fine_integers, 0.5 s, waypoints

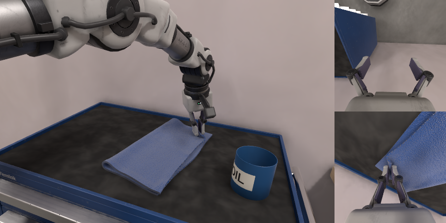R 774 -442 29, 27 -8 -96, -54 81 -21, 6. L 564 247 198, 0 0 -100, 0 100 0, 96. Camera 150 -551 321, 88 30 -36, 34 -94 5
77414,-44238,2866,-8658,27646,-2249,616,56356,24726,19845,0,-31396,-13,9600

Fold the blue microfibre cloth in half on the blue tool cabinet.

77369,-44240,2794,-8662,27644,-2246,3624,56368,24726,19842,1,-31406,0,9600
